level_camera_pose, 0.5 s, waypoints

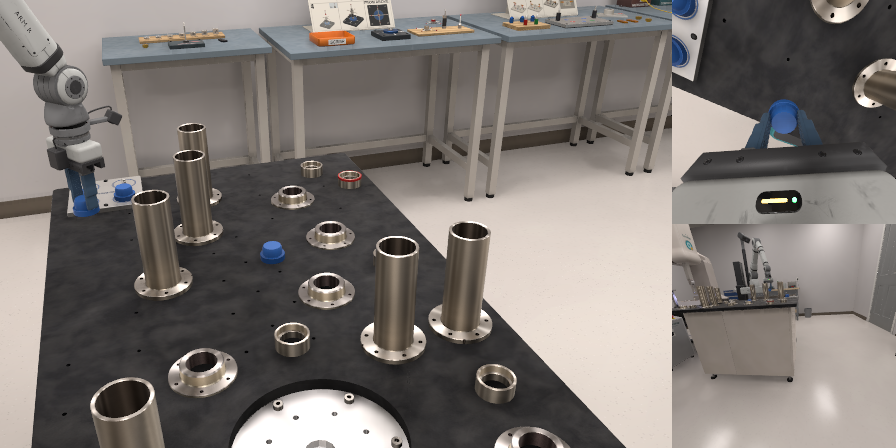R -487 512 1083, 0 100 -1, 79 0 -61, 38. Base. Camera 1420, 0 46 89, 100 1 0
R378628521500600499579500439038 B500500500

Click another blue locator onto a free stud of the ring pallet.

R360633566499600500594500466028
